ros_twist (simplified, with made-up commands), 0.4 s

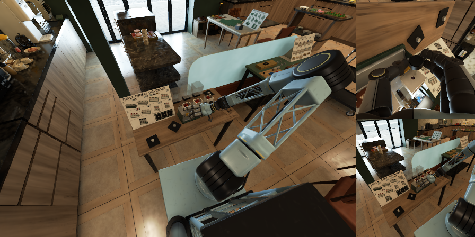R 564 -117 151, 29 70 -65, -9 70 71, 33, tips 0 -28 176, 30 22 177, 0 28 179, -30 100 173. Base. Camera 11 181 938, 57 -18 -80, -30 -96 0

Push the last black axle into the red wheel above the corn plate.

twist: {linear: {x: -0.001, y: -0.012, z: -0.004}, angular: {x: 0.21, y: 0.02, z: 0.00}}
gripper: {position: 0.019}
thumb: {thumb_x: 0.000, thumb_y: 0.000, thumb_z: 0.000}
index: {index_x: 0.000, index_y: 0.000, index_z: 0.000}
middle: {middle_x: 0.000, middle_y: 0.000, middle_z: 0.000}
ring: {ring_x: 0.000, ring_y: -0.006, ring_z: 0.004}
cmd_vel: {linear: {x: 0.000, y: 0.000}, angular: {z: 0.000}}
